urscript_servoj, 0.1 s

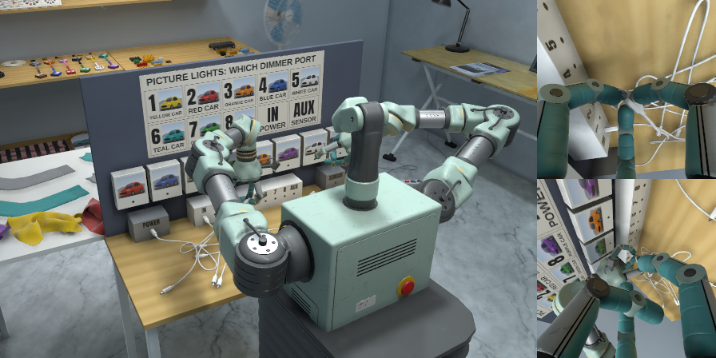R joints 138 73 -124 136 -119 55 76, 471 -247 250, 68 38 -63, -73 44 -52, 33, tips 0 28 103, 20 11 146, -20 11 146. L joints 99 -5 -108 52 -101 98 -142, 586 -53 89, -1 0 -100, -97 -25 1, 14, tips 0 16 132, 12 -7 132, -13 -8 132. Torso joints 283. Base. Camera -667 623 924, 76 -45 -47, -51 -86 0
servoj([2.4082, 1.2787, -2.1575, 2.3823, -2.0755, 0.9662, 1.3208]) # right
rq_move(195) # right
set_thumb([0.000, 0.028, 0.103]) # right
set_index([0.020, 0.011, 0.146]) # right
set_middle([-0.020, 0.011, 0.146]) # right
servoj([1.7361, -0.0877, -1.8772, 0.9012, -1.7567, 1.7178, -2.4767]) # left
rq_move(230) # left
set_thumb([0.000, 0.016, 0.132]) # left
set_index([0.012, -0.007, 0.132]) # left
set_middle([-0.013, -0.008, 0.132]) # left
set_torso([0.283])
set_base([0.000, 0.000, 0.0000])

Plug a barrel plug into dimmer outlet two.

servoj([2.4086, 1.2778, -2.1569, 2.3828, -2.0757, 0.9672, 1.3222]) # right
rq_move(196) # right
set_index([0.020, 0.011, 0.147]) # right
servoj([1.7704, -0.0665, -1.8658, 0.8709, -1.7193, 1.7914, -2.4155]) # left
rq_move(236) # left
set_thumb([0.000, 0.014, 0.131]) # left
set_index([0.011, -0.005, 0.131]) # left
set_middle([-0.012, -0.007, 0.131]) # left
set_base([0.000, 0.000, -0.0002])
